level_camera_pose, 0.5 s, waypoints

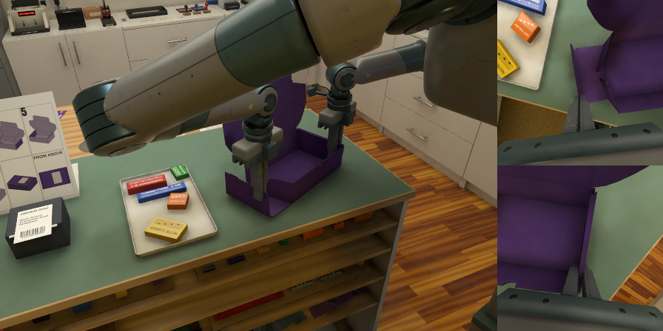R 240 635 1006, 0 100 1, 68 -1 73, 9. L 10 591 768, 1 100 0, 68 -1 73, 2. Base. Camera 662, -2 55 84, 100 3 0
R560659501500600501568499573009 L502648442501600500568499573002 B500500500

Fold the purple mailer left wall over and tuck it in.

R560660501500600500568500573000 L505637445500600500568500574000
